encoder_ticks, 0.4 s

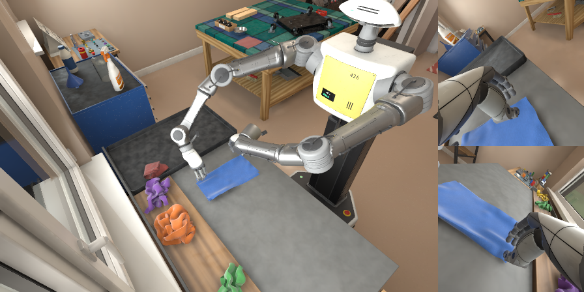R joints 73 46 -127 49 5 54 58, 693 -288 53, 0 3 -100, 4 100 3, 20, tips 16 34 133, 25 70 135, 6 71 135, -11 71 131. L joints 77 4 -93 67 -88 34 161, 451 -266 72, 0 3 -100, 3 100 3, 28, tips 15 -29 134, 25 -73 136, 6 -73 135, -12 -73 131. Torso joints 790. Base. Camera 1027 448 1061, -37 -59 -72, -81 59 -7
2881,2566,598,2607,2110,2664,2713,20,16,34,133,25,70,135,6,71,135,-11,71,131,2923,2094,989,2812,1050,2434,3880,28,15,-29,134,25,-73,136,6,-73,135,-12,-73,131,790,0,0,2048

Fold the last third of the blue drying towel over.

2859,2551,593,2574,2110,2664,2707,23,16,31,134,25,70,135,6,70,136,-11,71,131,2923,2094,989,2812,1050,2435,3880,28,15,-28,134,25,-73,135,6,-73,135,-11,-73,131,790,0,0,2048
